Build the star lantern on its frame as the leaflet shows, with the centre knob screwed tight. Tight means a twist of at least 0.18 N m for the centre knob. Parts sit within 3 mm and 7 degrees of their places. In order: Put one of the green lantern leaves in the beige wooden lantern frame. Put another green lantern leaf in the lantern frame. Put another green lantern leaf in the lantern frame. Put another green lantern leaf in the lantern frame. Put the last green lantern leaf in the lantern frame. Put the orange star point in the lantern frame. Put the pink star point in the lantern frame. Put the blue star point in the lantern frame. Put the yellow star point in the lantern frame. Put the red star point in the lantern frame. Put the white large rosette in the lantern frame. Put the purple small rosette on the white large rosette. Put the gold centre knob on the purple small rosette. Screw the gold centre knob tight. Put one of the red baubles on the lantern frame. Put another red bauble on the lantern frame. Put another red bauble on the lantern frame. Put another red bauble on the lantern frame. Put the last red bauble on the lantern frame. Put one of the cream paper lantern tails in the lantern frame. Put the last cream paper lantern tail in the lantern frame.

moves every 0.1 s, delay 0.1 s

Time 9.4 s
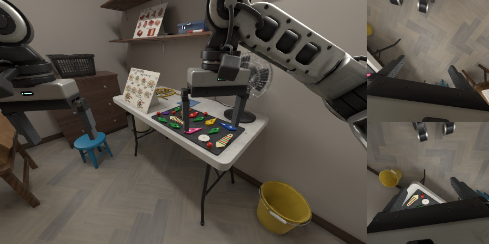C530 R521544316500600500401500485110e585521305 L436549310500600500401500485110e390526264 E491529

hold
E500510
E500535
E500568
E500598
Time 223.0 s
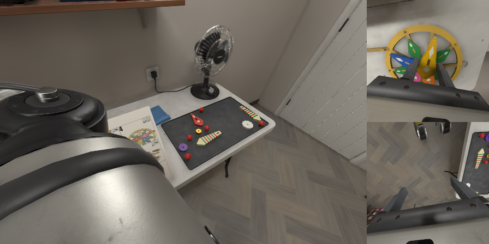C546 R589538262500600500434500575110e614515202 L374614326500600500402500482046e397517272 E549546

hold
hold
L499502500
L499504500e501498505
L500506500e501497508
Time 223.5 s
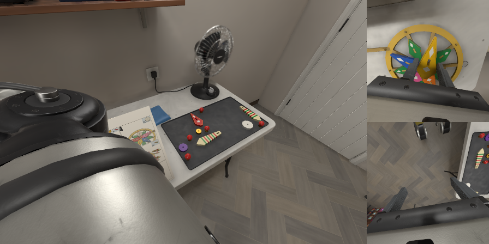C546 R589538262500600500434500575110e614515202 L374615326500600500402500482046e397516273 E549546

L500507501500499500500e501499507
L499508501e500502506
L499509500
L500509501
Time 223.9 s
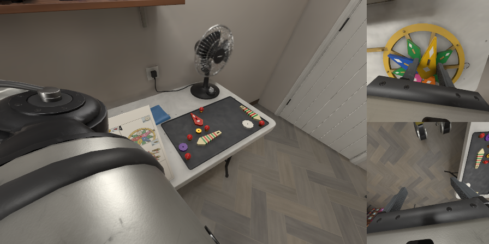C546 R589537262500600500434500575110e614515203 L374618326500600500402500481046e397517275 E549546

L500510501
L500509501
L500508500
L500506500
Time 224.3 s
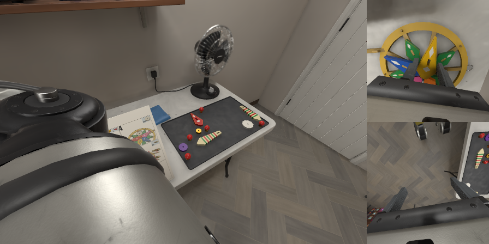C546 R589537262500600500434500575110e614515203 L374622326500600500402500481046e396519277 E549546

L500504501
hold
hold
hold
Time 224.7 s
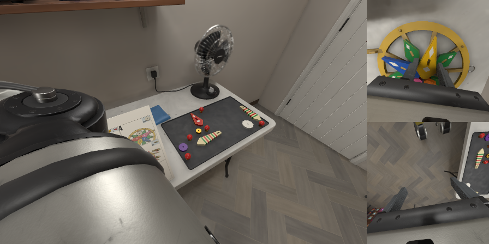C546 R589537262500600500434500575110e614515203 L374623326500600500402500481046e396520277 E549546

L500500499
L500500498
L500500498
L500500498
hold
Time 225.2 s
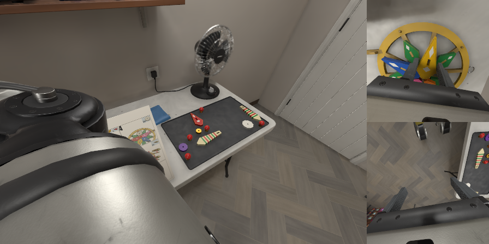C546 R589537262500600500434500575110e614515203 L374623326500600500402500481046e396520277 E549546

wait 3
L500500500500501500500
L500500501
hold
hold
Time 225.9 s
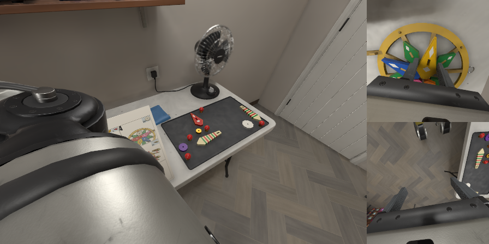C546 R589537262500600500434500575110e614515203 L374623326500600500402500482046e396520277 E549546

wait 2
L501501501
L501503501
L500504500
L500504500
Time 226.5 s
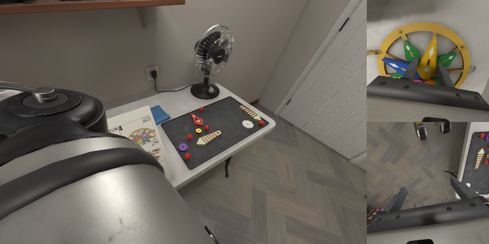C546 R589537262500600500434500575110e614515203 L374624326500600500402500482046e396521277 E549546

L500504501
L500504500
L500504500
L500505499
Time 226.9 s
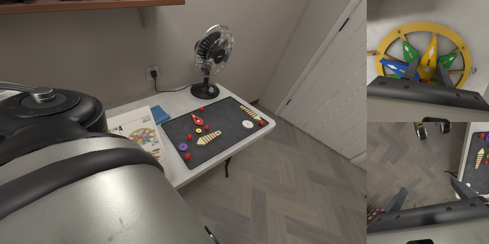C546 R589537262500600500434500575110e614515203 L374626326500600500402500482046e396522278 E549546

L500505499
L500503500
L500500500
hold
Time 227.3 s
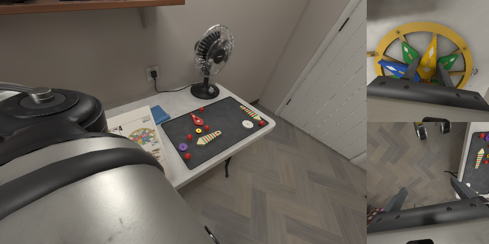C546 R589537262500600500434500575110e614515203 L374627326500600500402500482046e396523278 E549546

hold
hold
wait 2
L501500500500500500514
L501500500500500500509
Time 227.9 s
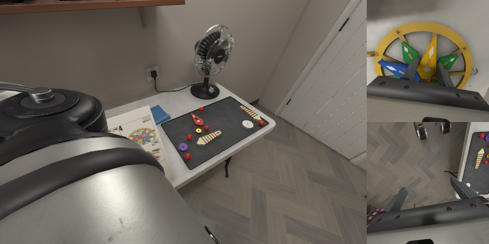C546 R589537262500600500434500575110e614515203 L374627326500600500402500482048e396522278 E549546

hold
hold
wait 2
L500498501
L500493501
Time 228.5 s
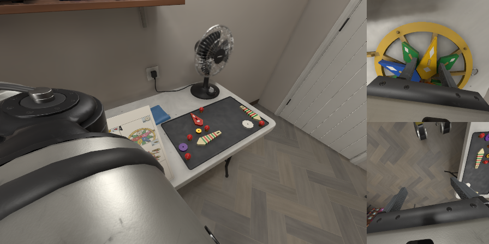C546 R589537262500600500434500575110e614515203 L374627326500600500402500482055e396522278 E549546

L500488500
L500483499
L499479500
L499477501
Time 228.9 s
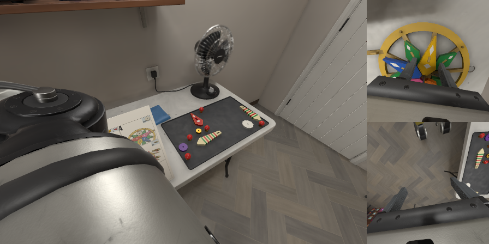C546 R589537262500600500434500575110e614515203 L374621326500600500402500482055e397518276 E549546

L500479500
L500484500
L501490500
L500495501
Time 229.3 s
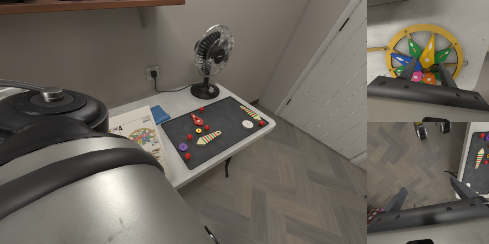C546 R589537262500600500434500575110e614515203 L374612326500600500402500482055e397513274 E549546

L500499501
hold
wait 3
L499500499
hold
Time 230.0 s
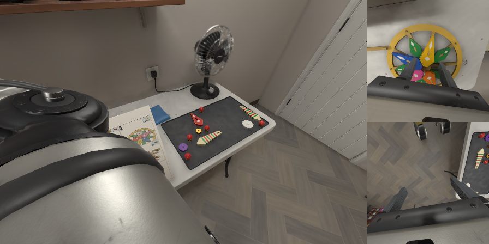C546 R589537262500600500434500575110e614515203 L374612326500600500402500482055e397513274 E549546

hold
hold
L506500507500499500504
L513499515
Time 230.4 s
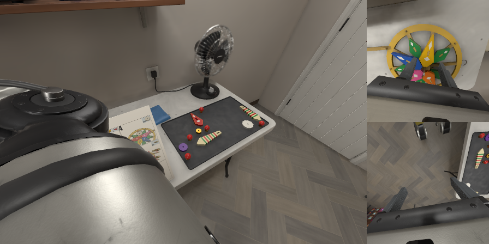C546 R589537262500600500434500575110e614515203 L375612327500600500402500481056e398513274 E549546

L520498524500498500500
L525498530500498500497
L528498532500498500500
L529497531500498500500
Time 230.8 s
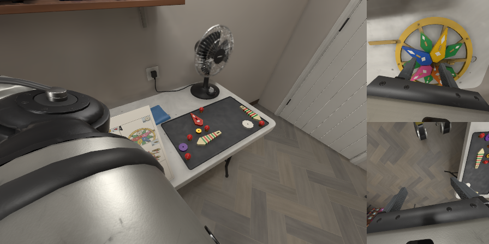C546 R589537262500600500434500575110e614515203 L384611338500600500402500479056e399512284 E549546

L531496531500498500500
L531496531500497500500
L531496530
L532496529501498500500
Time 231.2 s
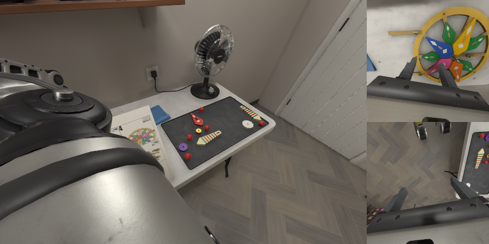C546 R589537262500600500434500575110e614515203 L399609353500600500403499475056e402512294 E549546

L535496527501497500500
L537496524500497500500
L537497522500498500500
L538499520500498499500
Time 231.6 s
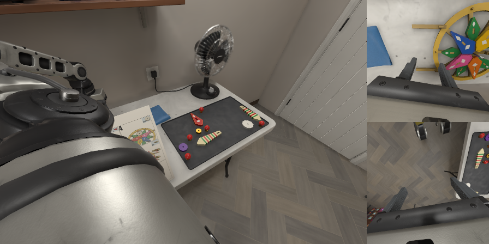C546 R589537262500600500434500575110e614515203 L413608362499600500404499472056e405513304 E549546

L540499517500497499500
L542499514500497500500
L543499510500497500500
L543500507501497500500
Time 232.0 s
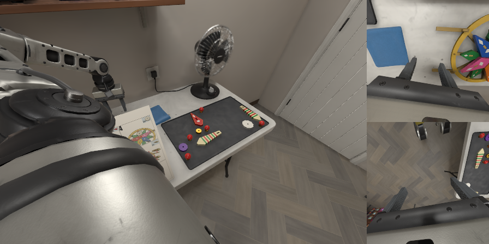C546 R589537262500600500434500575110e614515203 L433607370500600500406500467056e409516312 E549546

L542501505500498500500
L541501504500498500500
L543501503500497500500
L544501502500497500500
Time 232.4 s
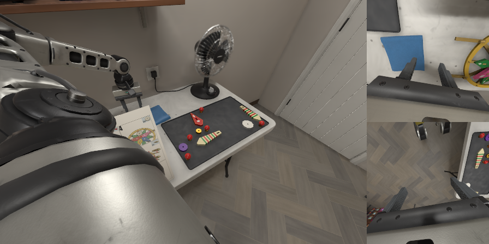C546 R589537262500600500434500575110e614515203 L449607371499600500407499464056e413521319 E549546

L544500501500498499500
L543499499500498499500
L543498499500497500500
L544499500500497500500
